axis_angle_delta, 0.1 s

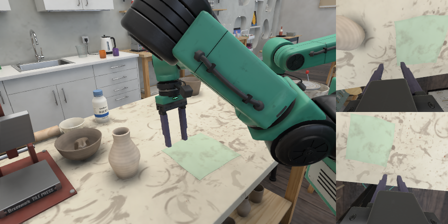R 397 136 121, 11 12 -99, 72 -70 -1, 28. L 314 386 113, -14 -10 -99, 62 -78 -1, 49. Camera -230 376 444, 91 5 -41, 4 -100 -4

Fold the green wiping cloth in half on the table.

right position: 0.4 2.6 -3.7; rotation: 0.26 -0.32 0.91 2.5
left position: -2.4 -4.2 -2.8; rotation: -0.68 0.72 0.16 3.2; gripper: 4.6
